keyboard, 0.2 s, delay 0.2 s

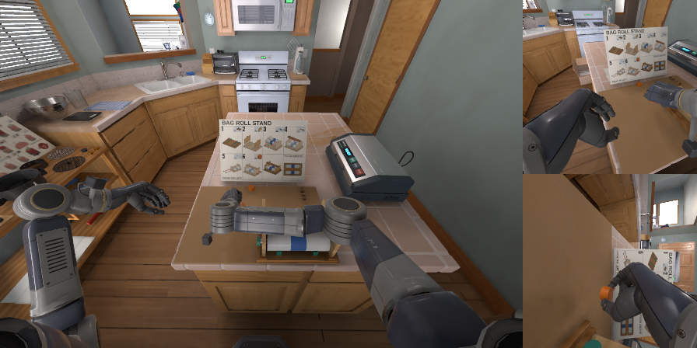R -78 552 429, 49 77 41, -64 0 77, 9, tips 16 33 123, 14 70 125, 6 45 64, -10 43 57, -22 42 52. L -306 436 339, 59 81 -1, -1 0 -100, 19, tips 15 -29 124, 21 -64 125, 4 -62 126, -13 -61 122, -27 -65 109. Base. Head 0 41. Camera 1533, 0 66 75, 100 0 0

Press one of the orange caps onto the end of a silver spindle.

R> d19 r39 s17 k1 e2 j4 x9 thumb 0 -1 1 index 0 0 -1 L> x13 thumb 0 -3 0 index 0 3 0 middle 0 4 0 ring 0 4 0 little 0 3 0
